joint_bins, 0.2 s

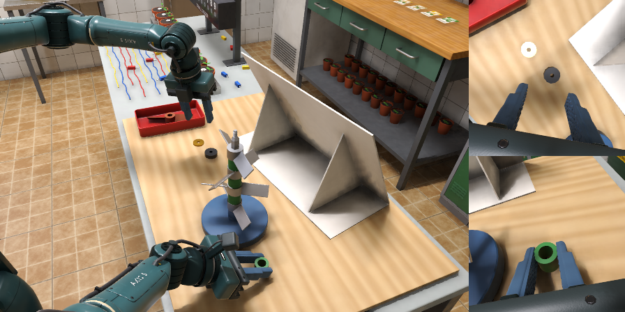R joints 71 2 -119 66 1 -43 -70, 607 63 32, 81 30 -50, 34 -94 0, 25. L joints 56 67 -58 92 -111 84 87, 487 436 144, 15 10 -98, 90 -42 10, 50. Torso joints 505. Camera 525 -356 656, 5 77 -63, 100 -6 0

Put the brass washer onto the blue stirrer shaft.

128 128 128 128 128 128 128 1 125 126 129 117 131 129 145 115 128
